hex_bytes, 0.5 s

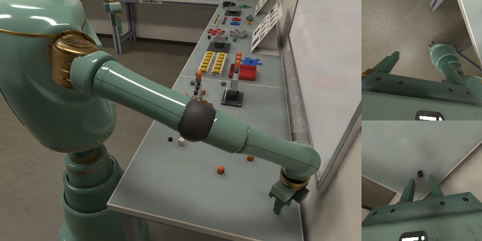R 304 667 444, 4 100 3, 80 -5 60, 36. L -315 407 1273, 0 100 0, 42 0 -91, 110. Base. Camera 711, 0 61 79, 100 0 0

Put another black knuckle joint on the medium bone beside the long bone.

8307EB906802808785AB5800800800800800800000800800800
